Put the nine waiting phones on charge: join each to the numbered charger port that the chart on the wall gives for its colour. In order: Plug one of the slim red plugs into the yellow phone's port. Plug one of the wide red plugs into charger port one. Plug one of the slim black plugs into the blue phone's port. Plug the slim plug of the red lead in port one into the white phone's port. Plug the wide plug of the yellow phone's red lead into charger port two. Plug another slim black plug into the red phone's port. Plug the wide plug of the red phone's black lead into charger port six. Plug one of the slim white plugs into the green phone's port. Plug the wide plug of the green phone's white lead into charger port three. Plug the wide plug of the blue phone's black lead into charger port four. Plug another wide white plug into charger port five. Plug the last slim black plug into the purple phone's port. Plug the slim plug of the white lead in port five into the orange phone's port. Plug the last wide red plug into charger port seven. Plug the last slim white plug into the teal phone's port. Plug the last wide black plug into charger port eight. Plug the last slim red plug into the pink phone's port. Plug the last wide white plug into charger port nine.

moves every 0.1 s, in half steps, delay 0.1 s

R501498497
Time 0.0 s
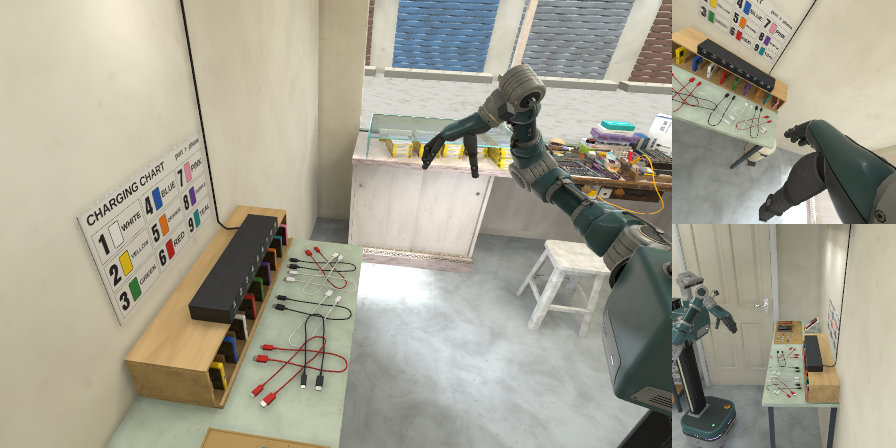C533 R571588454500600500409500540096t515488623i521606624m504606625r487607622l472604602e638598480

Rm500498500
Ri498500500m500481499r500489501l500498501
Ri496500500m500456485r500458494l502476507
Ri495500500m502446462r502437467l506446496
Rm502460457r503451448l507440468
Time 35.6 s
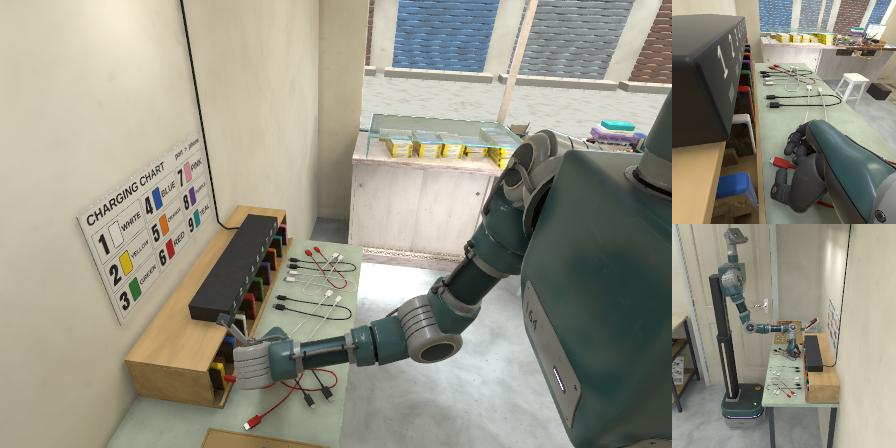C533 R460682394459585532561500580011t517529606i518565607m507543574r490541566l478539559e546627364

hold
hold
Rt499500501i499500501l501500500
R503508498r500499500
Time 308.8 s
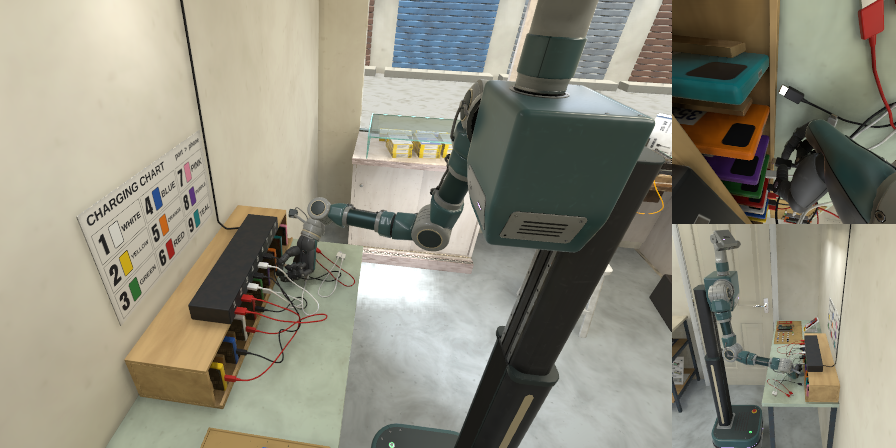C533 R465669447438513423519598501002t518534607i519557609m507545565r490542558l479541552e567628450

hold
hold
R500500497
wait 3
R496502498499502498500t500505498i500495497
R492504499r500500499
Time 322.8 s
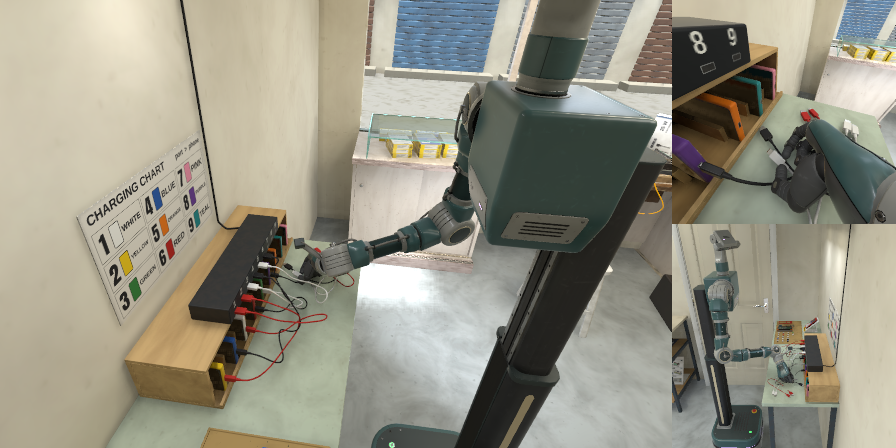C533 R479682461448585505509500600003t519533606i519558607m507544567r490542560l479540554e580627456

Rt498495500i498504500m500500505r500500502l500500502
hold
Ri500499500r500500502
R502498499r500500502l500500502
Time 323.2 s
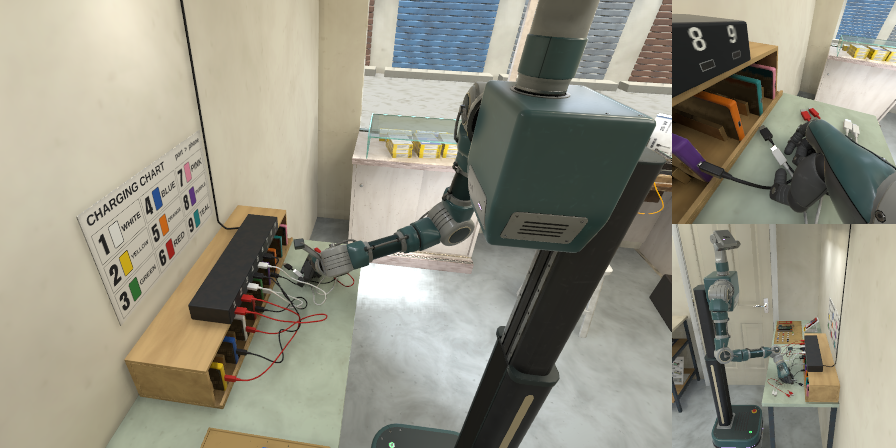C533 R479683461448585505509500600012t518527606i517566608m506543574r490541564l478540558e580627456

R502496499t499501499i500498499r500499501
R502490499t500504498i501496498m500500498r500499499l501500499
R504480499t500501500i500500501m500500501r500499500l501500500
R504476502493502501500t500500501i500501501m500500501
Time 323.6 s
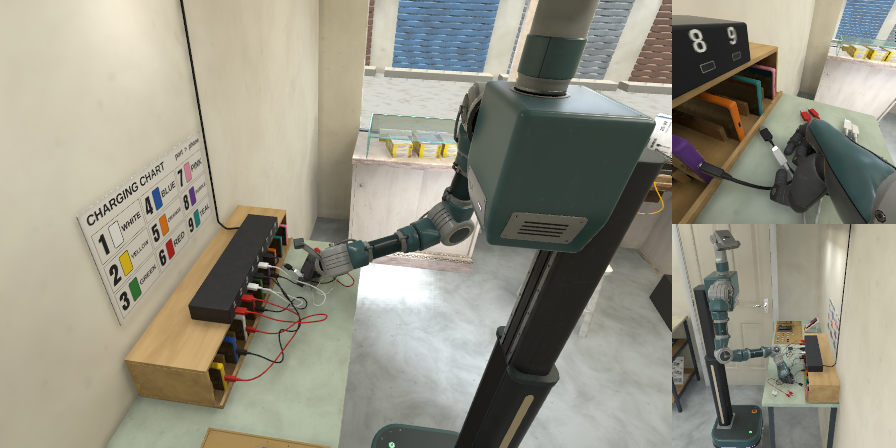C533 R479682461448586505509500600011t517528605i518564607m506543574r490540565l478539559e580627456

R504476505479504499500r500500501
R502480506463506498500e507492522
R500478503450506498500e507490525
R496480501442508497500e504490525
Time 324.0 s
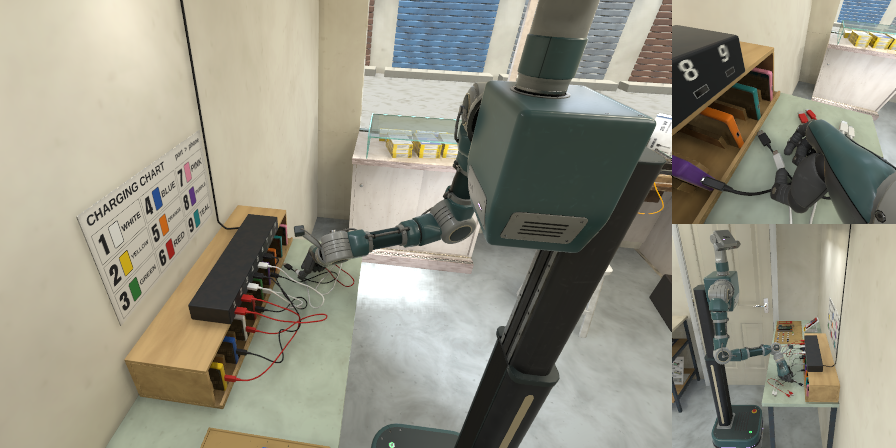C533 R479678462449586495512513598011t517528606i518565608m506543574r490540566l479539559e582626458

R493480498438508498500e499492521
R490480497436508500500
R491482495437508501500
R491486495437508501500
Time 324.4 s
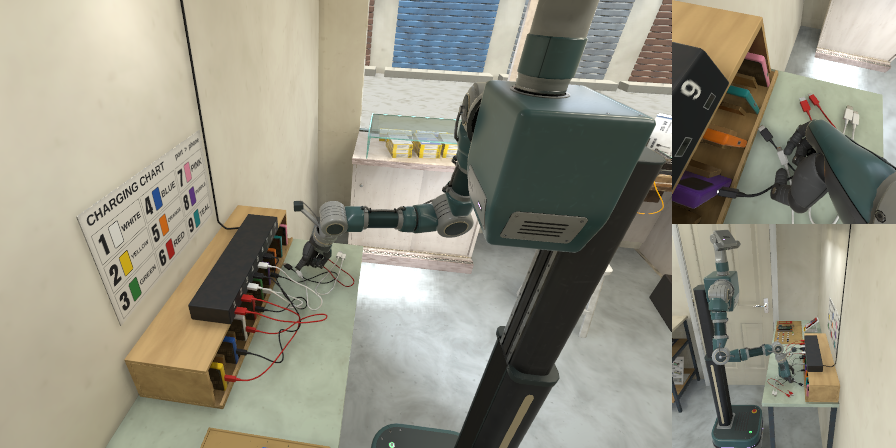C533 R478674461448577463518552583011t517528606i518565608m506543574r490540566l479539559e582625462

R491488492437508501500
R490488490438508503500
R489490486437508504500
R486492483440508504500
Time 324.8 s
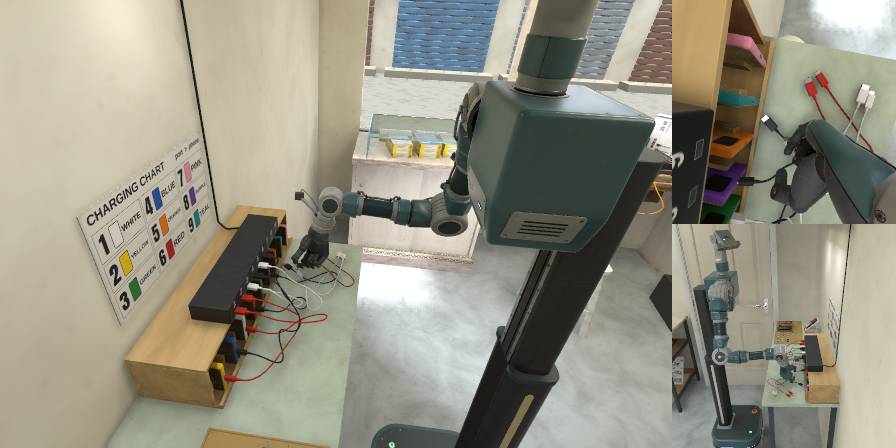C533 R475670459444554437521583552011t517528606i518565608m506543574r490540566l479539559e580625462

R485494481442508505500
R484496480450506504500
R485500478460506504500
R487504477472504504500
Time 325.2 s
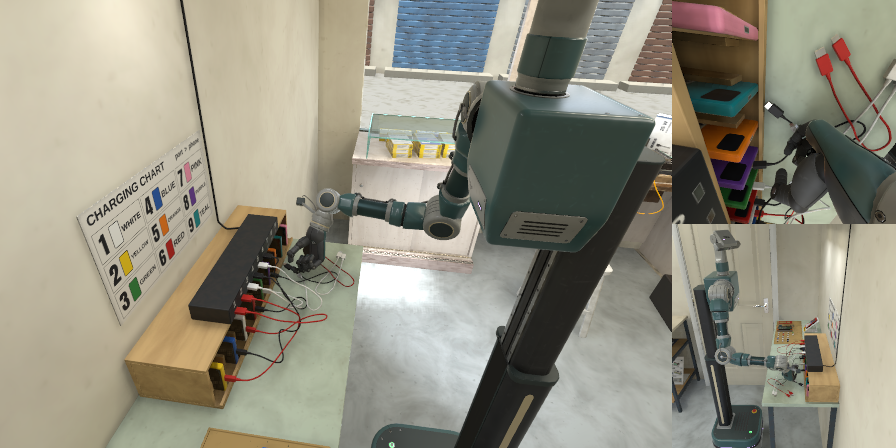C533 R472668455439524424520597514011t517528606i518565608m506543574r490540566l479539559e575626459

R486510476
R488510481496500501500
hold
hold
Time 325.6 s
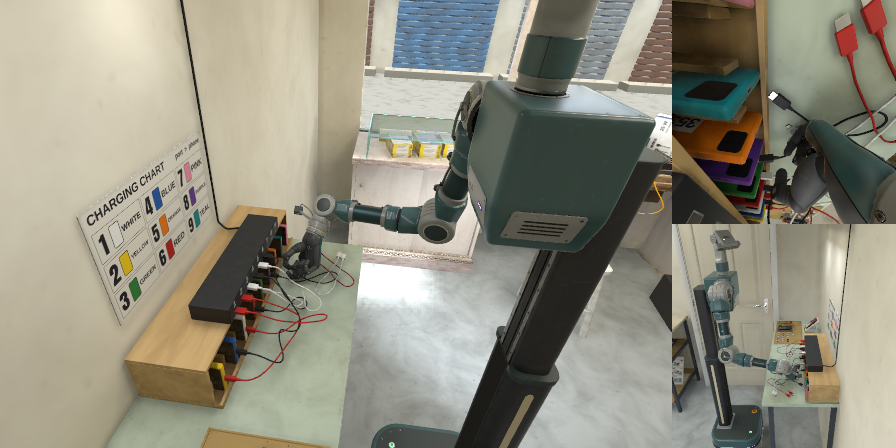C533 R469669451437513423518598501010t517528606i518564607m506543574r490540566l479539559e572627457

Ri499503500
Ri499504501
hold
R502504496i499505501
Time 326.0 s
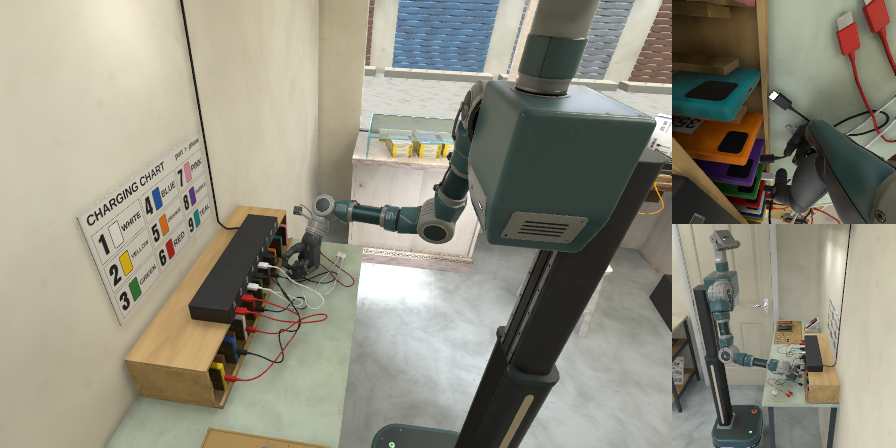C533 R469669451437513423519598501010t517528606i518563607m506543574r490540566l479539559e571627457

hold
Ri499505501
Rt500501500i499503501
R499506493509500498500
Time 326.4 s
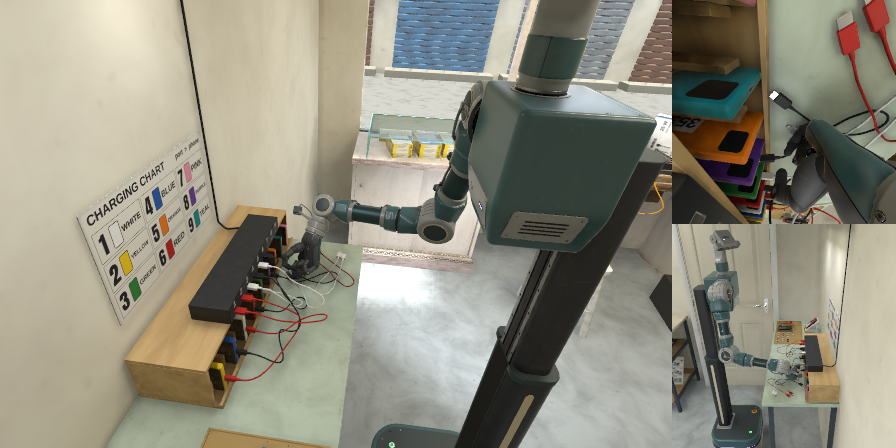C533 R468669451437513423519598501011t517528606i518564607m506543575r490540566l479539559e571627457

R499508488523500497500
R496512485532500495500
R492514483533500497500
R491514482526500497500
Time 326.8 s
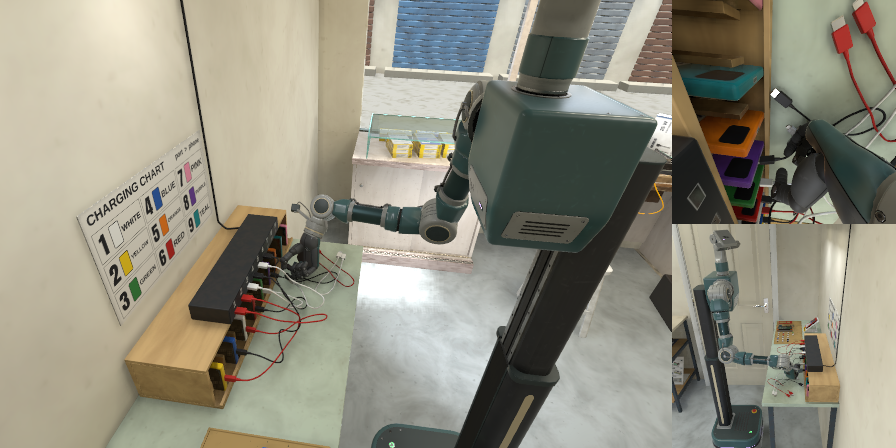C533 R468670449438527426522596517009t517529606i518563607m506543574r490540566l479539559e572627456

R490512477517498499500
R492510481508498501500
hold
Ri499504501
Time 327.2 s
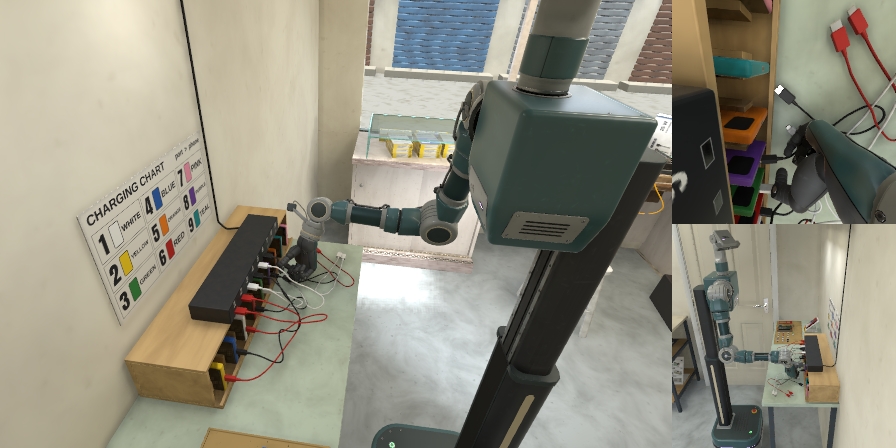C533 R467671447439537430523593529009t517529606i518563607m506543574r490540566l479539559e572627455

hold
hold
R498506491500500503500i499504501
R499502493503500500500
R499502488506500501500i499504501
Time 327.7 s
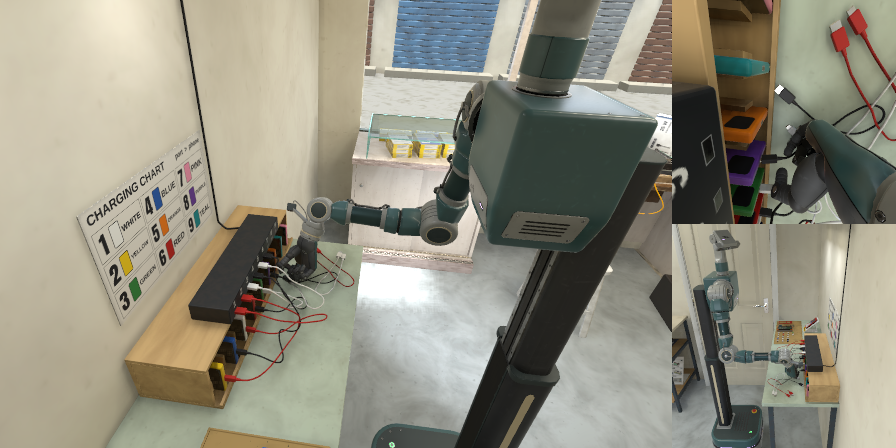C533 R467671447439538431523593530009t517529606i518564608m506543575r490540566l479539559e572627455

R497502487504500502500
Re501498504
R499502493
R500502497500500500500i500501500
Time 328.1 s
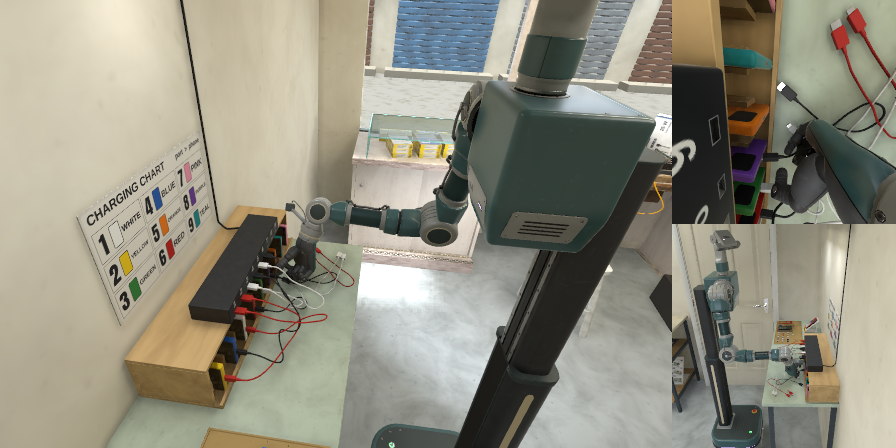C533 R466671446439540432523591533011t517529606i517566608m506543575r490540566l479539559e572627455

hold
Ri500501500
R502502496t500503500i500498500
Rt500504500i500495500
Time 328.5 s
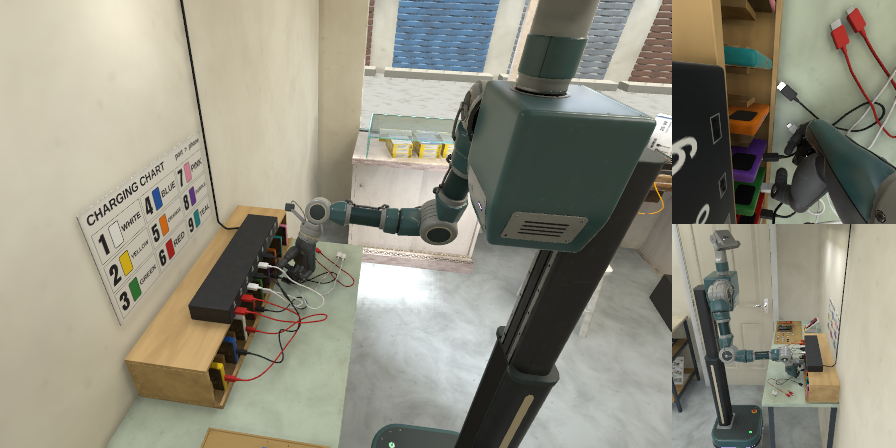C533 R466671446439541432524591533011t517529606i517566608m506543575r490540566l479539559e572627456

Ri501495500
Ri501495500
Rt500501500i501494500
Rt500502500
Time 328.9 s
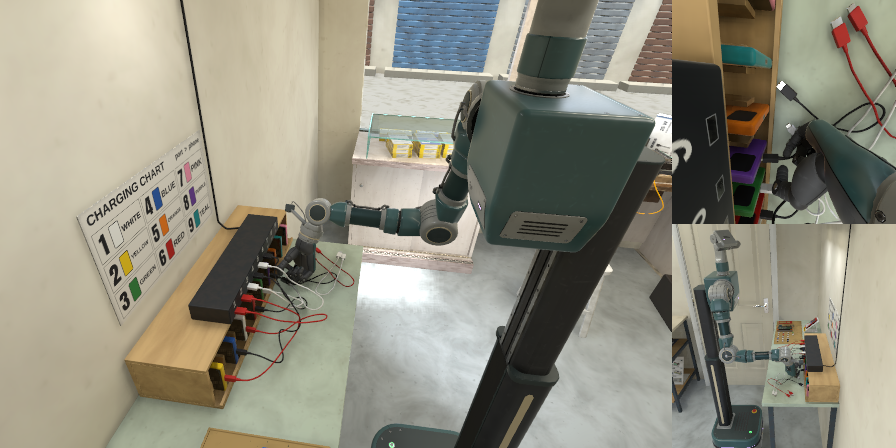C533 R466672446439540432524591533004t517533606i518561608m506543574r490540566l479539559e572627455

Rt500502500i500494500
Rt500503500i500494500
Ri501494499
Rt500503500i501494499
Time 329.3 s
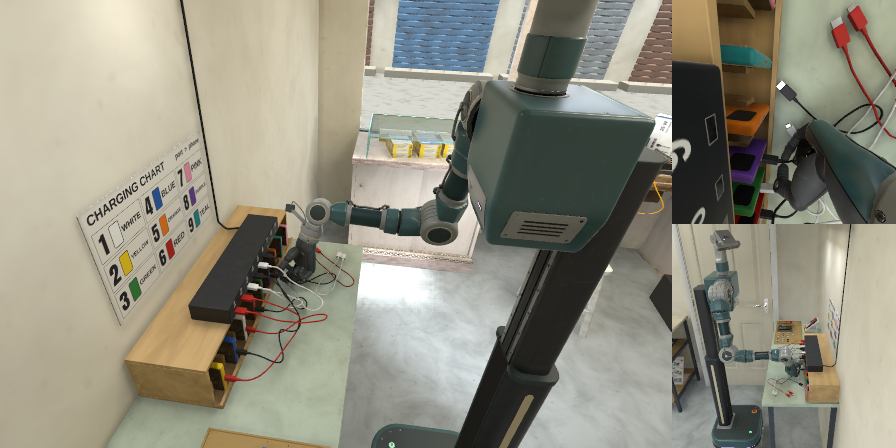C533 R466671446439540432524592533000t517536607i519554609m506543574r490540566l479539559e572627455

Rt500503500i501495498
Rt500503500i500495498
Rt500505499
R499498498t500505499i500499499
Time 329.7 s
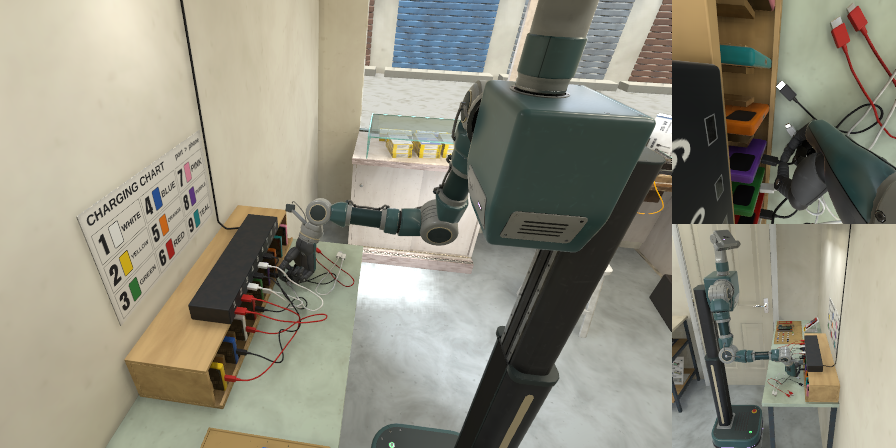C533 R466671446439540432524592533000t517538607i519551609m506543574r490540566l479539559e572627455

Rt501503498i501497498
R497498500t501507496i502493495m500500497r500500498l500500498
R496498501t502510493i503488492r500500497
Rt501511493m500500497l501500497
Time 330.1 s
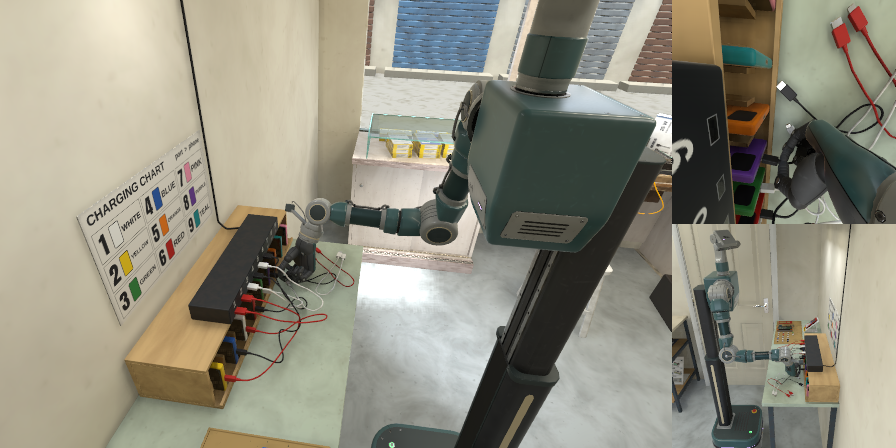C533 R466671446439540432524591533000t518539607i521551608m506543573r490540565l479539558e572627455

Rm500500497r500500497
Rt502511494m500500497r500500497l501501498
Rm500500497l500500498
Rm500500497r500500497l500500498
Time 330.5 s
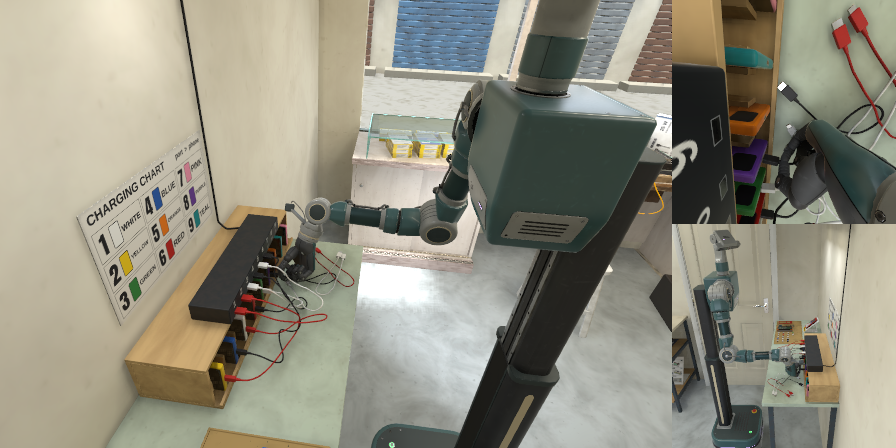C533 R466671446439540432524592533000t517539606i519551607m506543569r490540561l479540555e571627455

R497498502m500500497l500500498
R494498505m500500497r500501497l500501498
R491498505m500500497l500501498
R490498503m500501498r500501498
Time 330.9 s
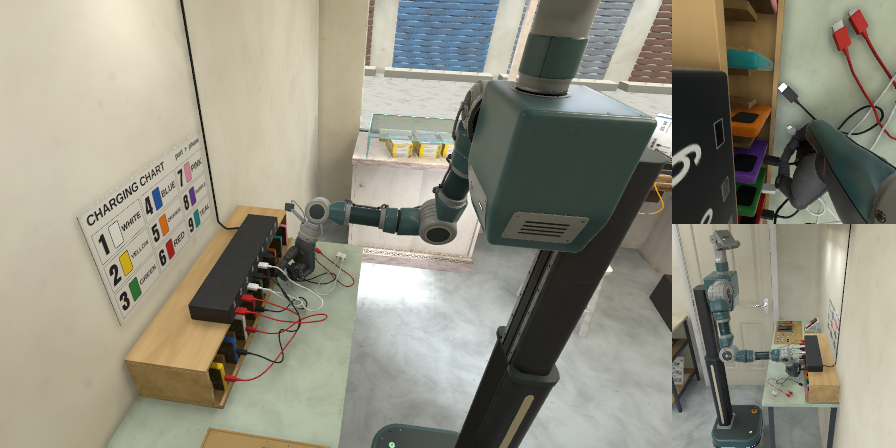C533 R465671447439540432524592533000t517539606i519551607m506544565r490540558l478541553e571627456

R487498503m500501498r500501499l500501499
R484498502m500501499l500501499
R483496501r500501499
R483496501r500501499
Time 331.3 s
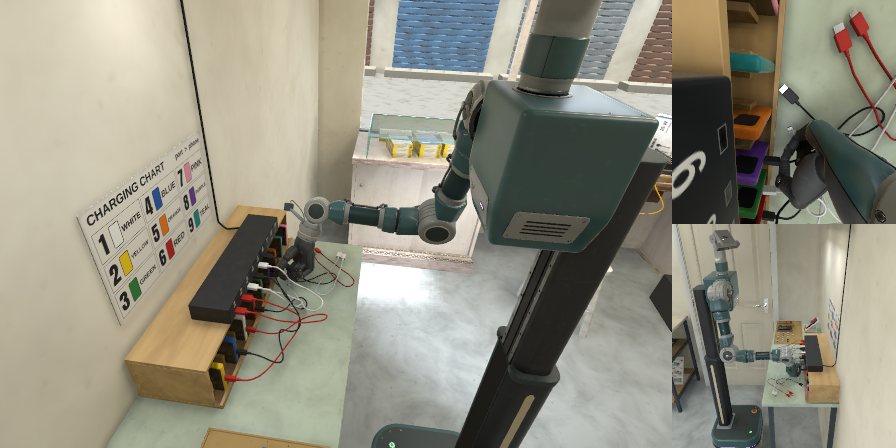C533 R465671447439540432524591533000t517540606i519550607m506545563r490541557l478542551e570627456

Rr500501499
Rr499501499
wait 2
R492496499t502508495i502492495r500500501l500500501
R499498498t501500499i500500498m500498503r501498503
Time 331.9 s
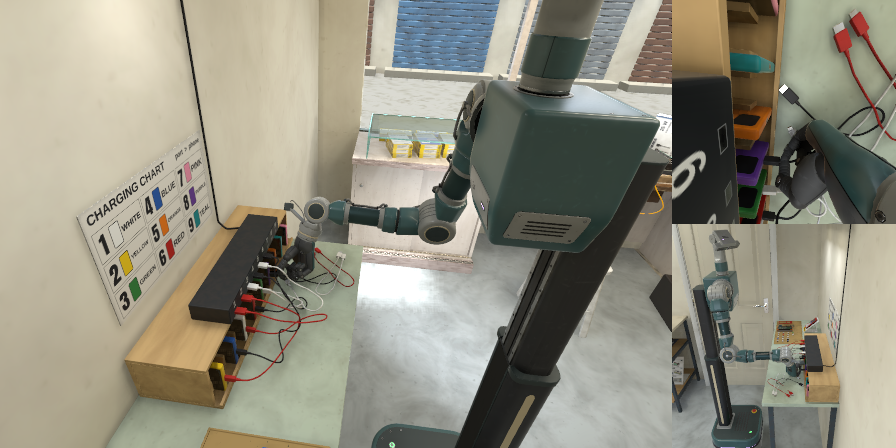C533 R465671447439540432524591533000t517540606i519550607m506545563r490543556l478542551e570627456

R500498497t501492501i499510500m500500506r500498506l501499504
R501498494t500489501i498513501m500499507r500498508l501498505
R500496490494498502500t501489502i498512501
R499494486487498503500t501491502i499506501m500500502r500500504
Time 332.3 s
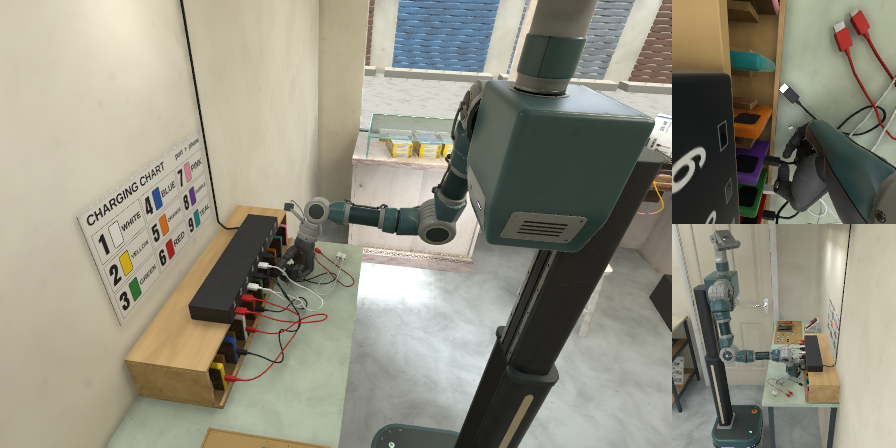C533 R465671446439540432523592533005t517533605i518562607m507543570r490540563l478540556e571627456

R499498486484500502500t501497500m500500504l500500502
R499502488486500501500t500501499
Ri500499500m500500504l500500502
R502504493496500501500
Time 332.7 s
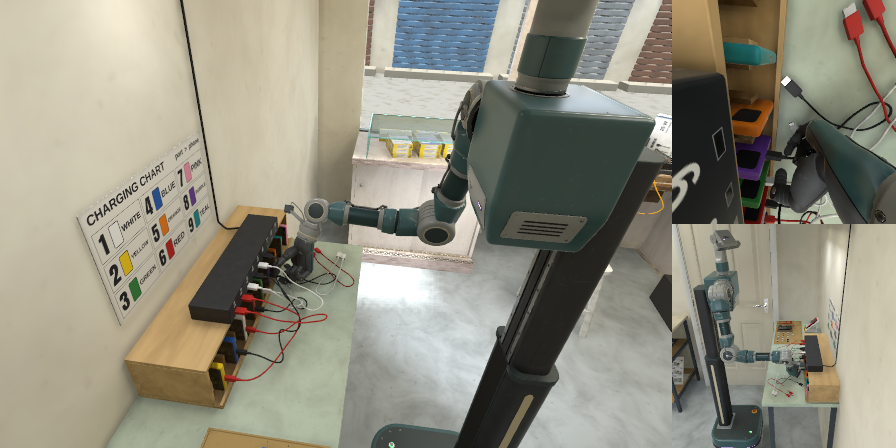C533 R464670445438532428522595524010t518528606i518564608m507543574r490540566l478540558e570627455

hold
Ri500501500m499501501l501499501
hold
R504502499i500502500
R506504508
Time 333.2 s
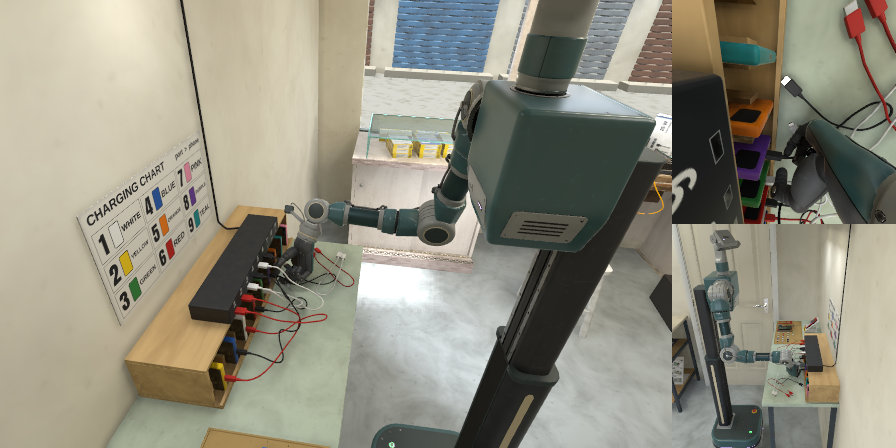C533 R464670445438532428522595523009t518529606i518564608m506544575r490540566l479539560e570627455

R508504517m500500499
R510504525
R513502533i499502501
R514500537
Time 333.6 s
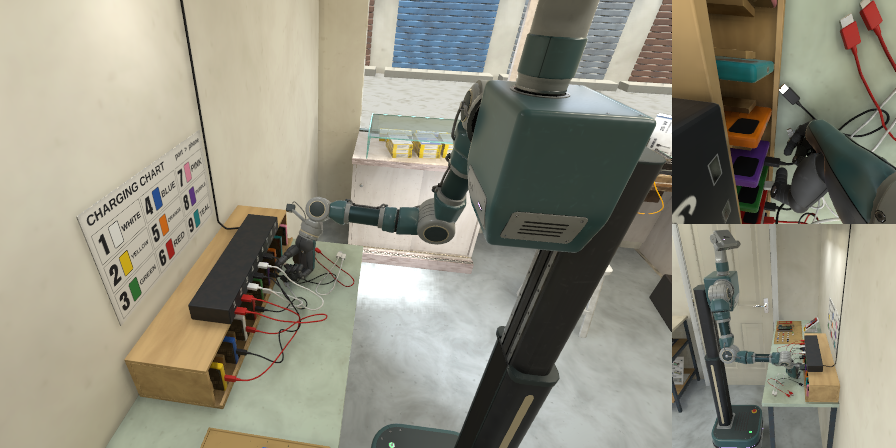C533 R465671448438531428522595523010t517529606i518565607m506544574r490540566l479539560e571627456

R513500539500500500500i500499500
R513500539
R510498535
R509498528
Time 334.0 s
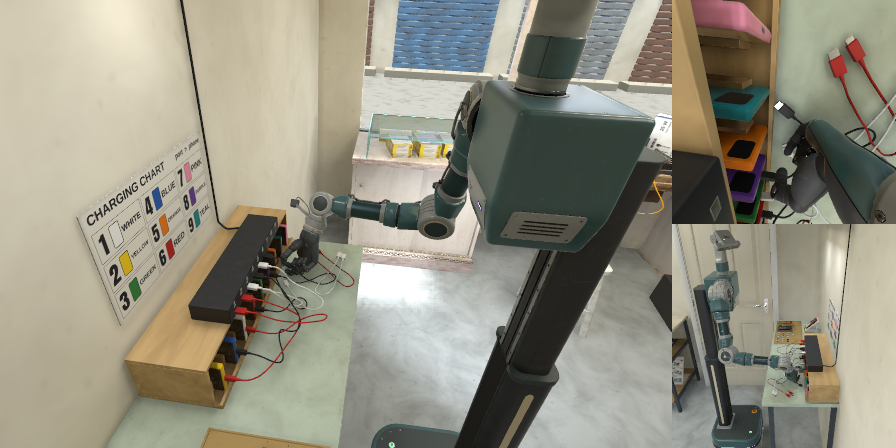C533 R468671457438531428522595522010t517529606i518565608m506544574r490540566l479539560e572625460

R506500518
R506500511
hold
R503498500
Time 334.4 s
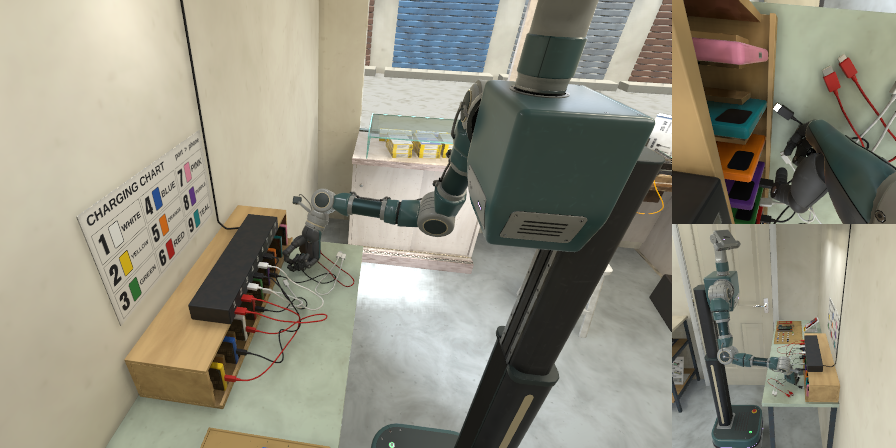C533 R469671461438531428522595522010t517529606i518565608m506544574r490540566l479539560e572625462

hold
hold
hold
R501488494503500500500t500497501i500503500
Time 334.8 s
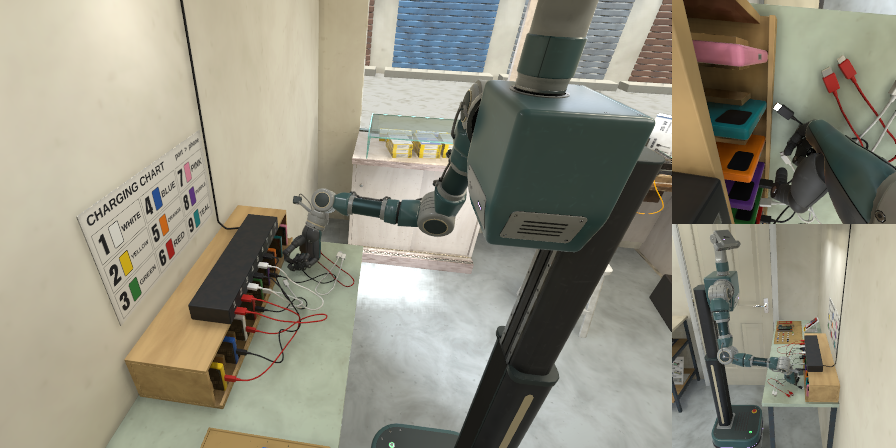C533 R469671461438531428522595522010t517529606i518565608m506544574r490540566l479539560e572625462

R503478490505498503500t499492501i499508499
R505476481511496507500t498488502i498513500
R506482472516496508500t497485508i498516509
R506488465520496510500t498485514i499514516
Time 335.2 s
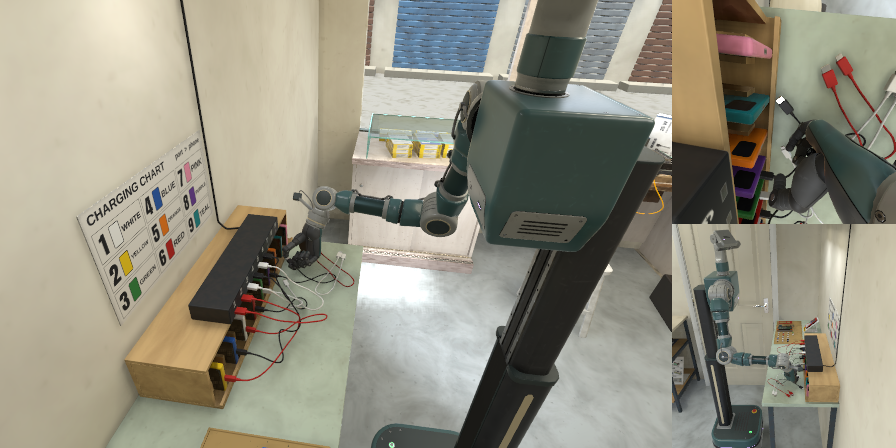C533 R469668459438533429519594528025t516519608i516575608m506544574r490540566l479539560e574625462

R504494463521496511500t500488513
R506500462521494511500i500504506
R504500463521494511500i499502502
R505502471517496509500t500500501
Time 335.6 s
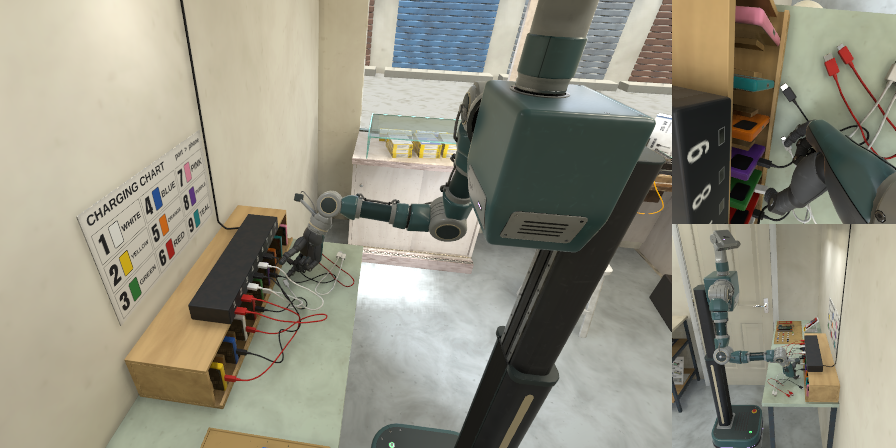C533 R470667452438539432511590542046t516505622i515588624m506544574r490540566l479539560e579626459

R505502478513498507500t500499500i500501500
R504500486508498504500
hold
hold
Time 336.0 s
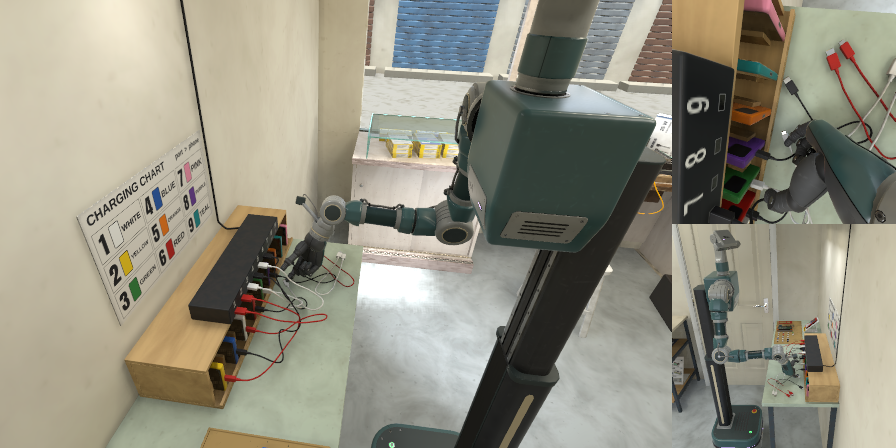C533 R471668448438543434506586550047t516504623i515589624m506544574r490540566l479539560e582627456

hold
R496504501
R492508503
R493512501500502500500
R499512498
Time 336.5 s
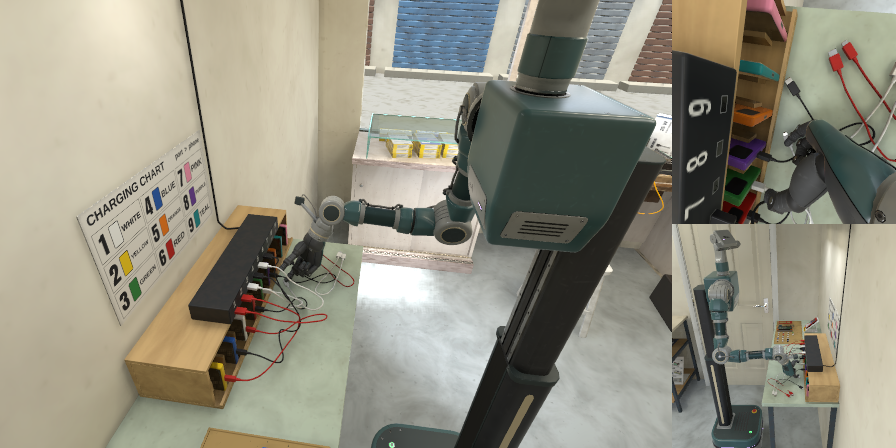C533 R469668449438542434506587550047t516504623i515589624m506544574r490540566l479539560e581627456

R506508501500498500500
R511504507500494500500
R516502518500488500500i499505500
R523502525500480500500t499500501i499506500
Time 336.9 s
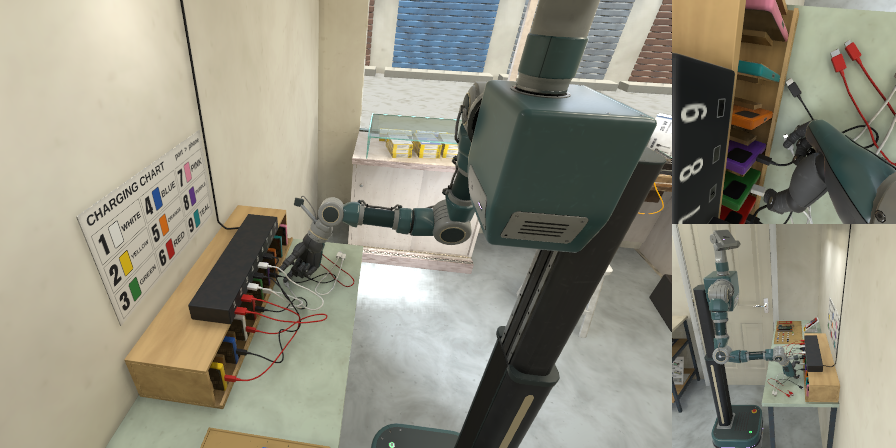C533 R469670450439542433505587550045t516504623i516585624m506544574r490540566l479539560e581627457

R528502532500470500500i499507500
R526502533499462498500
R517500535500460500500i500503500
R509498531500462500500i500498500
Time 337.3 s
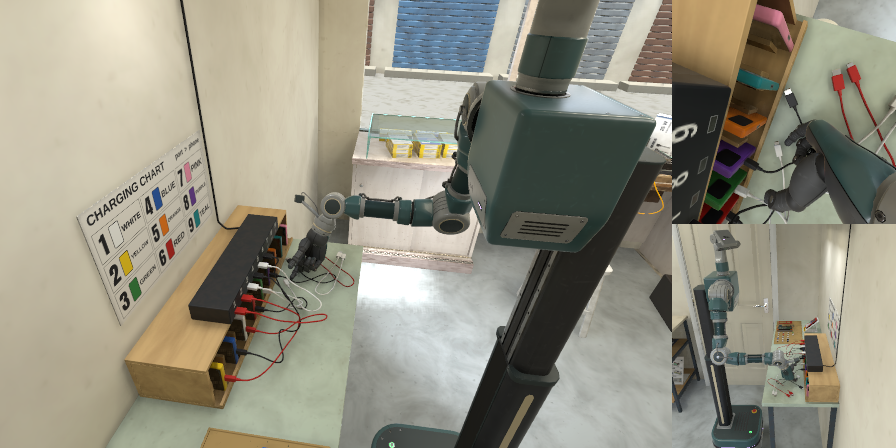C533 R474670455452542423496587550049t515504624i515592624m506544574r490540566l479539560e581623465

R505498516500476500500
R504498505
hold
hold
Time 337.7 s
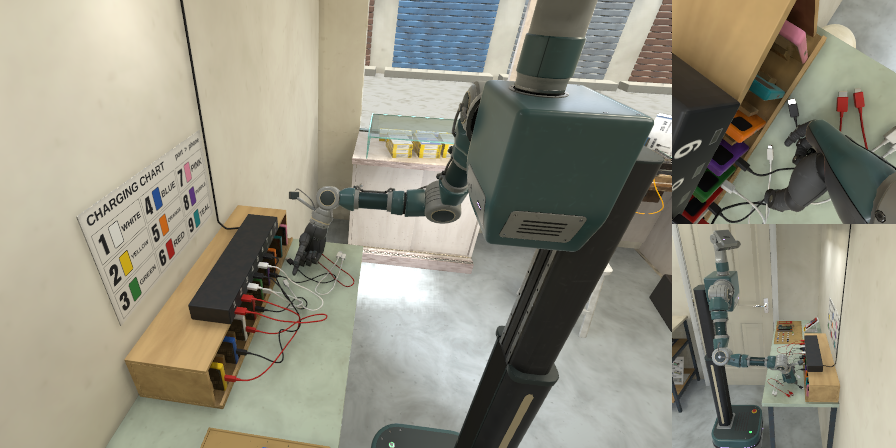C533 R476670459467542416487587548047t515504624i515590624m506544574r490540566l479539560e578620471

hold
hold
R501494494507492505500
R503488490513482513500
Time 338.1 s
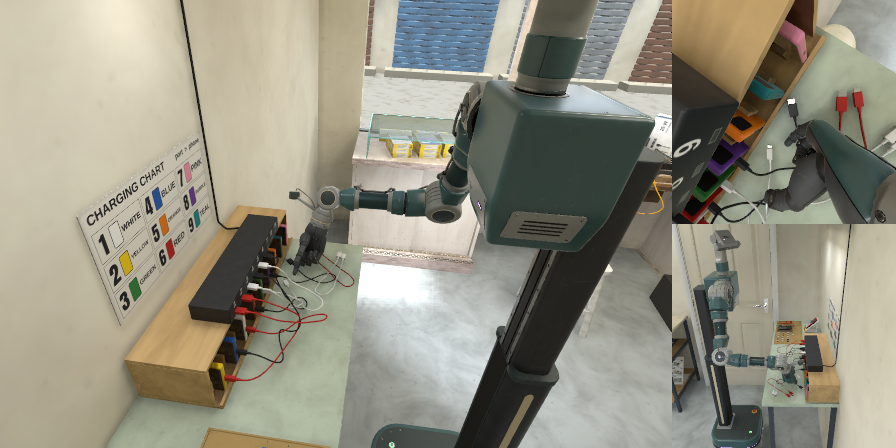C533 R476670459467542416487587548047t515504624i515590624m506544574r490540566l479539560e578620471

R509490485523466525500
R512494480533450538500
R513502477540440547500
R511508476542436551500e526486520
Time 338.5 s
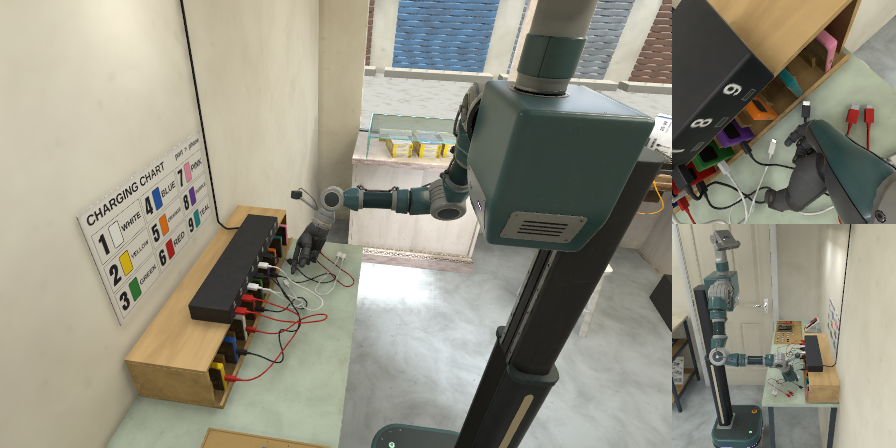C533 R478669457480552417457571555047t515504624i515590624m506544574r490540566l479539560e581619473

R509514473541436549500
R506514472539440546500
R504514469534450540500
R502510468526460530500
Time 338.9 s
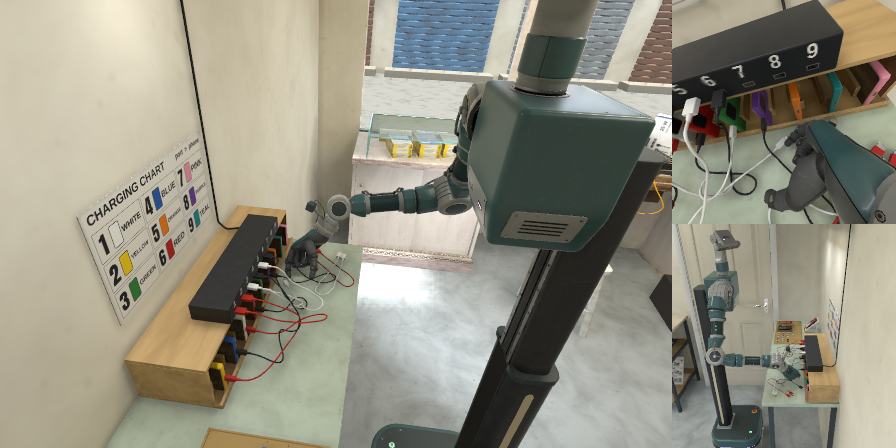C533 R480672452494570429416535542047t515504624i515590624m506544574r490540566l479539560e585617477

R500506477516478518500
hold
hold
hold
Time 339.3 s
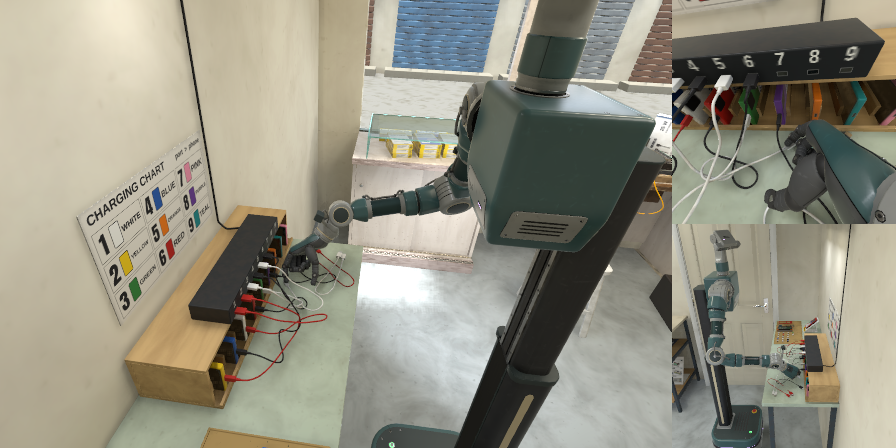C533 R479674449495576436408522533047t515504624i515590624m506544574r490540566l479539560e586617477

R500500487
R499502476
R496506472
R497510480
R500512490
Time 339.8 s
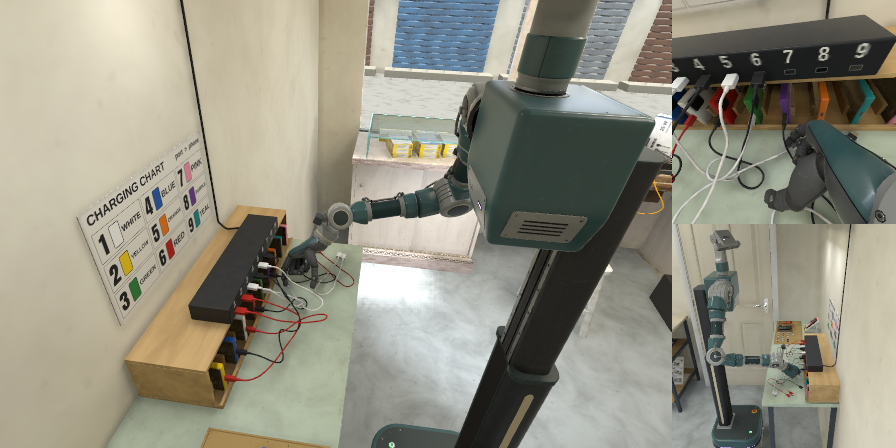C533 R479674446495576435408522533047t515504624i515590624m506544574r490540566l479539560e585618475

R503510498
R507506505
R510502510
R512502516
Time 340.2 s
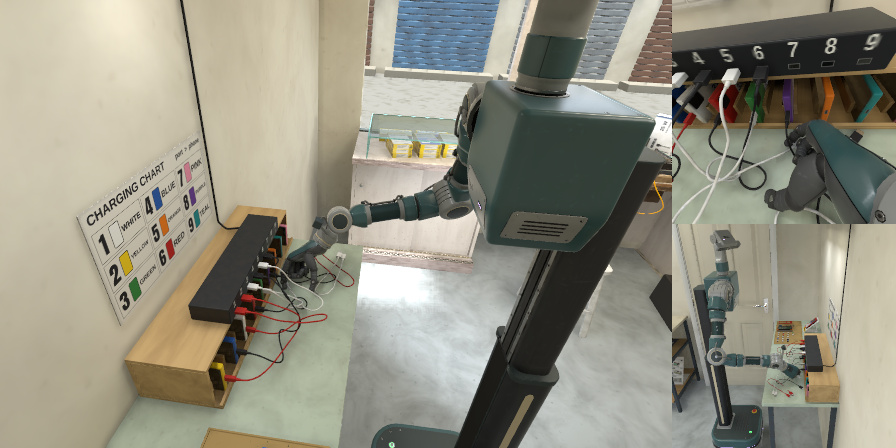C533 R479676445495576435408522533047t515504624i515589624m506544574r490540566l479539560e585618474

R513500523
R514500530
R514500534
R513500533
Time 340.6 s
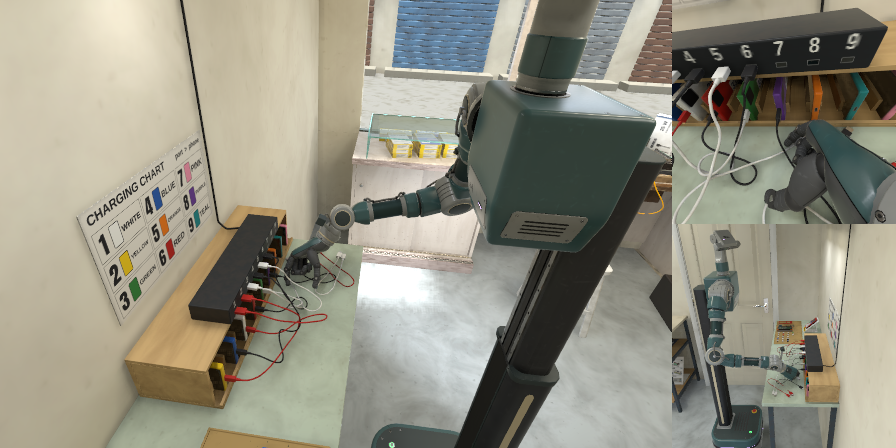C533 R481676450495576435408522533047t515504624i515589624m506544574r490540566l479539560e587617477

R510500533
R507498528
R507498525i499500499
R505500519
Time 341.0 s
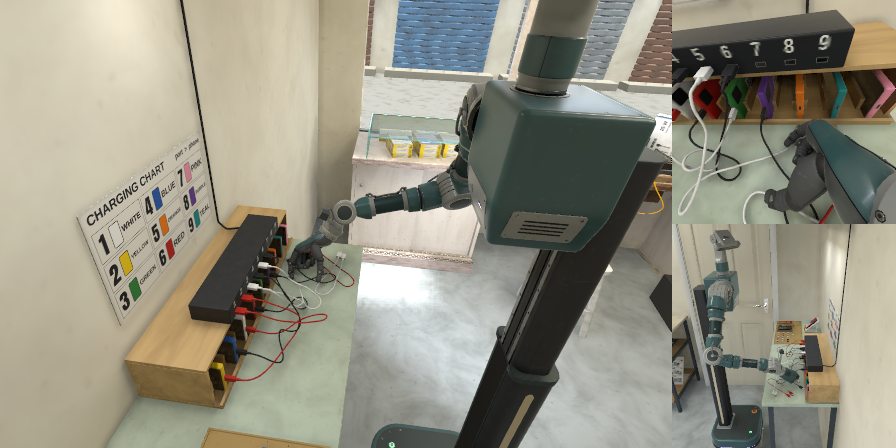C533 R483676456495576435408522533047t515504624i515589624m506544574r490540566l479539560e588614480

R504500512
hold
Ri500501500
hold
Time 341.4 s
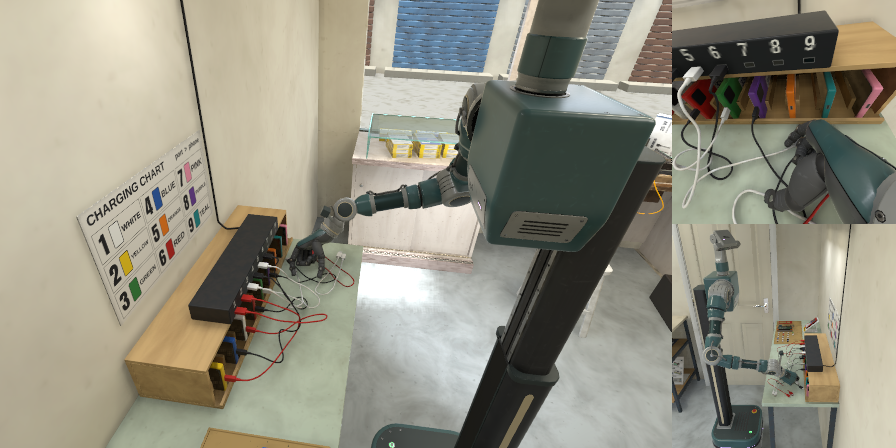C533 R483676460495576435408522533047t515504624i515588623m506544574r490540566l479539560e588613481

Ri500501501
R502498499500498500500i500502501
R500496497
R502492496
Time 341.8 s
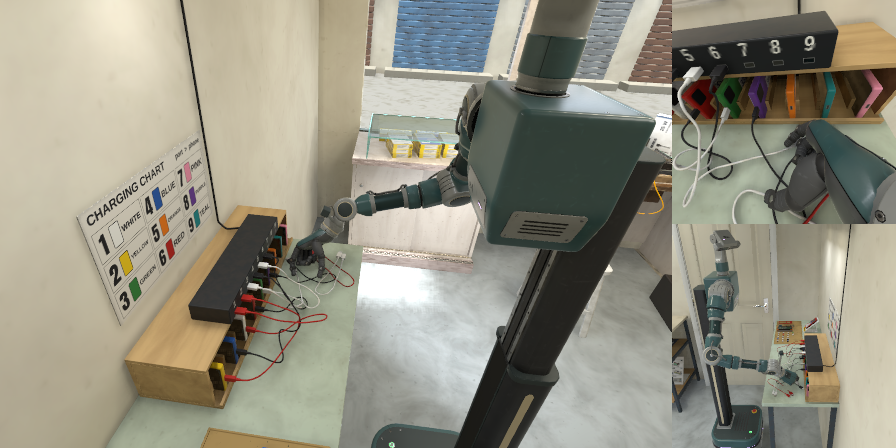C533 R483676460495576435408522533047t515504624i515589624m506544574r490540566l479539560e588613482

R506486495
R512484496i500499500
R520490497
R525498496
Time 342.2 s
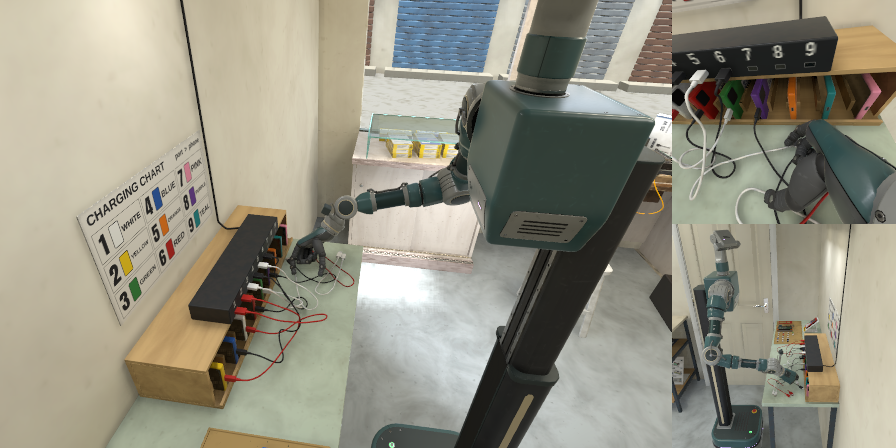C533 R484674459496576435408522532048t515504624i515590624m506544574r490540566l479539560e589612482

R523508497
R517514499
R512514503
R512508509
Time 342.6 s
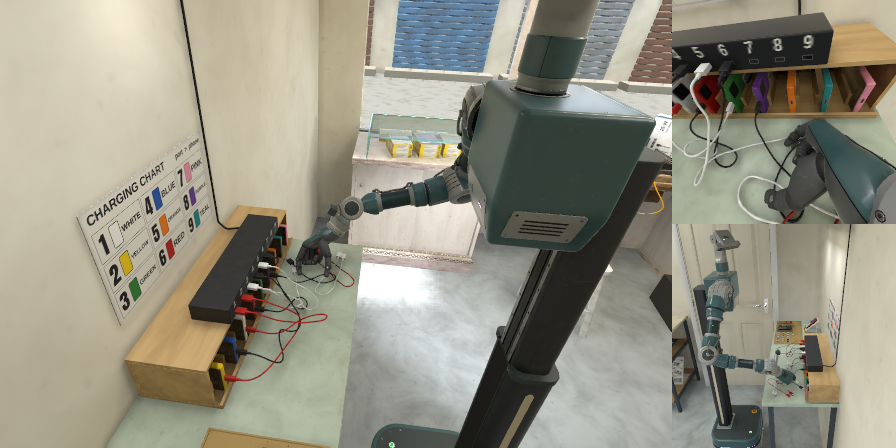C533 R488675459496576435408522532047t515504624i515589624m506544574r490540566l479539560e593611483

R517504515500508500500
R525502521502516499500
R530502525502524499500i499500499
R528502526500528500500
